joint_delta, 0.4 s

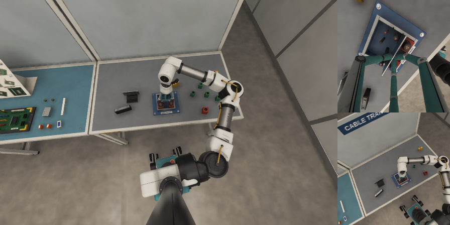R joints 96 39 -82 98 -87 96 67, 517 -93 105, 0 5 -100, -99 13 1, 1, tips 0 -9 199, 4 3 200, -5 3 199. Torso joints 305. Base. Camera 96 -20 944, 35 -8 -93, -23 -97 0

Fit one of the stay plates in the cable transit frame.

R493503497504494493500499t500507498i491494496m507495497
